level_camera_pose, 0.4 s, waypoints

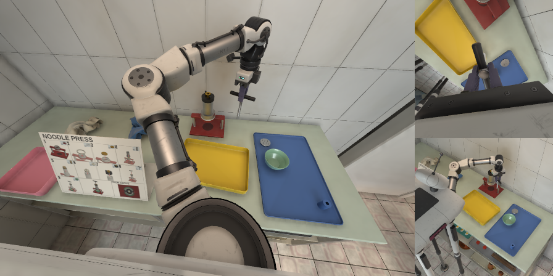R 148 339 507, 0 100 -1, 53 1 85, 21. Base. Camera 1473, 0 77 64, 100 0 0
R537585377500600499553501585021 B500500500

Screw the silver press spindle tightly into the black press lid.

R511573402500600499523501597014
